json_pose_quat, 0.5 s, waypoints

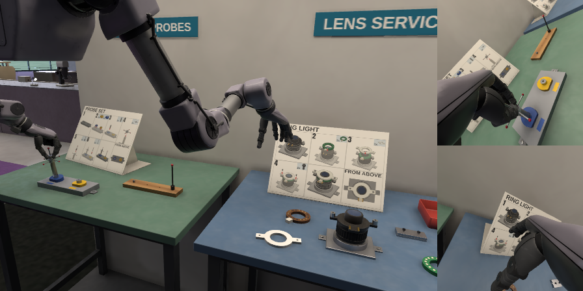R 584 -428 1120, 7 3 -100, 91 -41 5, 96, tips 15 -12 123, 26 105 124, 5 106 125, -16 106 122, -40 102 103. L 373 409 1017, 12 2 -99, -86 50 -9, 8, tips 15 -34 124, 21 -56 125, 5 -58 125, -12 -42 57, -28 -39 52. Base. Camera -449 -623 1399, 90 34 -28, 36 -93 2
{"right": {"position": [0.584, -0.428, 1.120], "rotation": [0.008, 0.840, 0.542, 0.036], "gripper": 0.096, "thumb": [0.015, -0.012, 0.123], "index": [0.026, 0.105, 0.124], "middle": [0.005, 0.106, 0.125], "ring": [-0.016, 0.106, 0.122], "little": [-0.040, 0.102, 0.103]}, "left": {"position": [0.373, 0.409, 1.017], "rotation": [0.056, -0.498, 0.865, -0.020], "gripper": 0.008, "thumb": [0.015, -0.034, 0.124], "index": [0.021, -0.056, 0.125], "middle": [0.005, -0.058, 0.125], "ring": [-0.012, -0.042, 0.057], "little": [-0.028, -0.039, 0.052]}, "base": [0.000, 0.000, 0.000]}

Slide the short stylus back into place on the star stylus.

{"right": {"rotation": [0.007, 0.840, 0.542, 0.036]}, "left": {"position": [0.377, 0.408, 1.017], "rotation": [0.031, -0.509, 0.860, -0.006], "gripper": 0.000, "thumb": [0.016, -0.050, 0.119], "index": [0.020, -0.048, 0.123], "middle": [0.005, -0.051, 0.122], "ring": [-0.012, -0.042, 0.056], "little": [-0.028, -0.040, 0.051]}}
